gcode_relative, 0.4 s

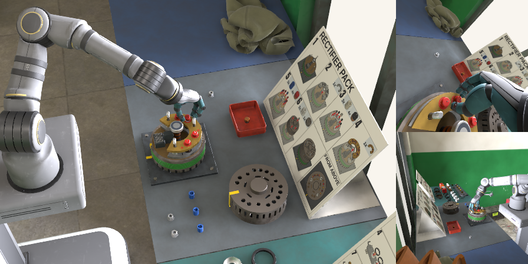R 486 35 108, -4 -6 -100, 97 23 -5, 20, tips 13 23 104, 20 56 105, 5 55 105. Base. Camera 315 -1001 1279, 12 64 -76, 98 -21 -2

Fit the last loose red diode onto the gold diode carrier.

G91 G1 X-1.4 Y-0.2 Z6.0 A3.7 B-0.5 C0.0 S8.1
M100 (thumb) 1.0 9.8 -2.0
M100 (index) 0.0 -4.9 -1.0
M100 (middle) 0.0 -4.4 -1.1
